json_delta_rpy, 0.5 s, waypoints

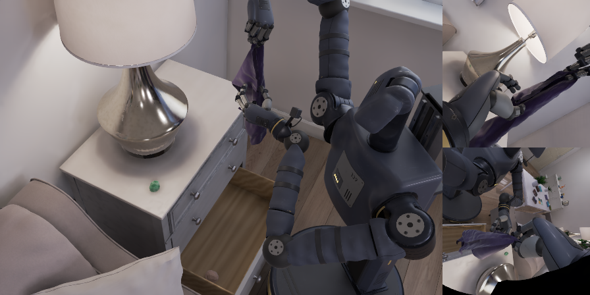R 277 -391 1197, 31 -9 -95, -3 99 -10, 0, tips 19 51 120, 28 57 126, 5 40 119, -10 42 56, -22 42 51. L 285 -343 1054, -20 -97 9, -98 20 -6, 35, tips 15 -22 124, 23 -72 125, 6 -72 125, -10 -40 66, -22 -40 59. Camera 692 661 2007, -19 -63 -75, -96 28 1

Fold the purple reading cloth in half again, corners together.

{"right": {"position": {"x": 0.0, "y": -0.6, "z": 0.5}, "thumb": {"thumb_x": 1.3, "thumb_y": 20.7, "thumb_z": -11.6}, "index": {"index_x": -7.9, "index_y": -20.4, "index_z": -8.9}, "middle": {"middle_x": -1.0, "middle_y": -4.5, "middle_z": -3.1}, "ring": {"ring_x": 0.1, "ring_y": 0.0, "ring_z": -0.2}, "little": {"little_x": 0.6, "little_y": -0.9, "little_z": 0.7}}, "left": {"position": {"x": -2.5, "y": -1.3, "z": 0.0}, "grip": 0.23, "thumb": {"thumb_x": 0.1, "thumb_y": -6.2, "thumb_z": 0.0}, "index": {"index_x": 0.0, "index_y": 9.4, "index_z": 0.0}, "middle": {"middle_x": 0.0, "middle_y": 7.4, "middle_z": 0.0}, "ring": {"ring_x": 0.4, "ring_y": 0.0, "ring_z": -0.6}, "little": {"little_x": 0.2, "little_y": 0.1, "little_z": -0.3}}}
